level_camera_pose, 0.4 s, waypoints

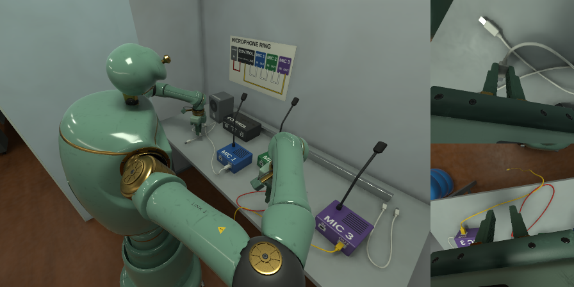R 169 508 368, 0 100 0, -68 0 74, 27. L -112 642 964, -5 100 -5, 35 6 94, 15. Base. Camera 1507, -1 60 80, 100 2 0
R542627342500600500432500574027 L472661491495600495535506594015 B500500500

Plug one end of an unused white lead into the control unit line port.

L486659488500600499487501599008
